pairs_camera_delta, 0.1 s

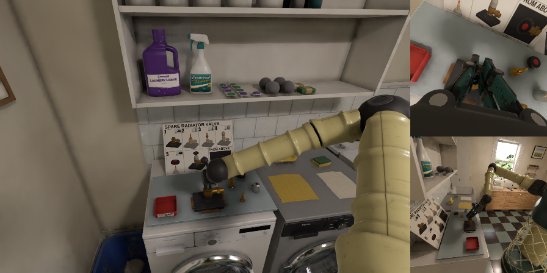R 10 204 899, -16 36 92, 97 -13 22, 11. Camera 760, 0 -87 -49

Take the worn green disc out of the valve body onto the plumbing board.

position x=+1 y=-17 z=-10 grip=-11
